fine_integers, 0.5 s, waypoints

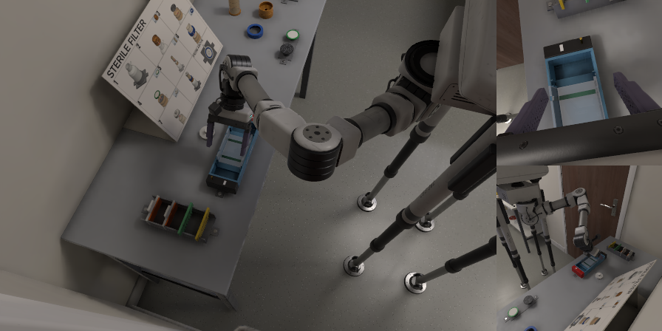R 680 180 884, -1 61 -80, 100 1 -1, 91. Base. Camera 424 632 1778, 18 -41 -89, -95 -32 -4
68032,17988,88390,-18406,-18488,-6130,9090,0,0,0

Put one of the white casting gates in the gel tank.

72867,29797,89591,-18194,-18350,-6270,3677,-4,7,-1
